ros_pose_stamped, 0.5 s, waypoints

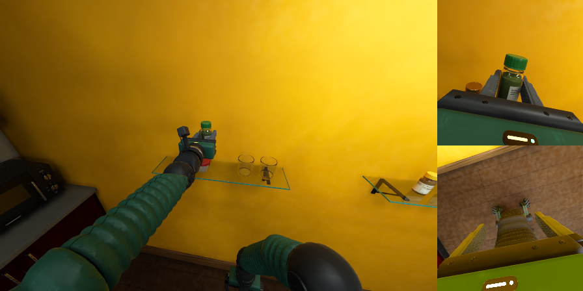R 380 -20 981, 0 0 -100, 0 -100 0, 110. L 629 175 1567, 100 1 0, 1 -100 0, 42. Base. Head 12 28. Camera 123 25 1794, 86 18 -47, 21 -98 0
right_pose: {position: {x: 0.3804, y: -0.0203, z: 0.9807}, orientation: {x: 1.000, y: 0.000, z: -0.001, w: 0.002}}
right_gripper: {position: 0.1100}
left_pose: {position: {x: 0.6285, y: 0.1750, z: 1.5672}, orientation: {x: -0.706, y: -0.005, z: -0.708, w: 0.002}}
left_gripper: {position: 0.0422}
base: {forward: 0.0000, left: 0.0000, turn_left: 0.000}
head: {pan: 0.209, tilt: 0.488}

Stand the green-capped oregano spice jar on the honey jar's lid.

right_pose: {position: {x: 0.3805, y: -0.0220, z: 0.9806}, orientation: {x: 1.000, y: 0.000, z: -0.001, w: 0.001}}
left_pose: {position: {x: 0.6287, y: 0.1728, z: 1.5675}, orientation: {x: -0.705, y: -0.005, z: -0.709, w: 0.003}}
left_gripper: {position: 0.0323}
base: {forward: 0.0000, left: 0.0552, turn_left: -0.001}
head: {pan: 0.212, tilt: 0.489}
